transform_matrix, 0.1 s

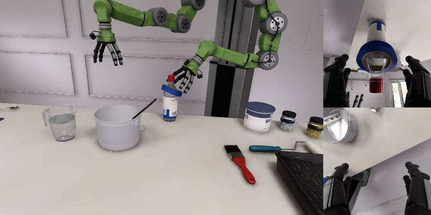R 656 -217 304, 0 1 -100, 32 -95 -1, 126, tips 18 -74 147, 18 74 147, -18 74 147, -18 -74 147. L 390 20 193, 66 -18 -73, 27 96 0, 126, tips 18 74 146, 18 -74 147, -18 -74 146, -18 74 146. Camera 1098 768 467, -59 -72 -36, -78 62 2
right matrix: 0.947 0.321 -0.002 0.656 0.321 -0.947 0.007 -0.217 0.001 -0.007 -1.000 0.304; gripper: 0.126; thumb: 0.018 -0.074 0.147; index: 0.018 0.074 0.147; middle: -0.018 0.074 0.147; ring: -0.018 -0.074 0.147
left matrix: -0.703 0.267 0.659 0.390 0.198 0.964 -0.180 0.020 -0.683 0.004 -0.730 0.193; gripper: 0.126; thumb: 0.018 0.074 0.146; index: 0.018 -0.074 0.147; middle: -0.018 -0.074 0.146; ring: -0.018 0.074 0.146

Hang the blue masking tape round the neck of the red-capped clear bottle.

right matrix: 0.947 0.321 -0.001 0.655 0.321 -0.947 0.006 -0.217 0.001 -0.006 -1.000 0.304
left matrix: -0.734 0.269 0.624 0.355 0.206 0.963 -0.173 0.030 -0.647 0.002 -0.762 0.225
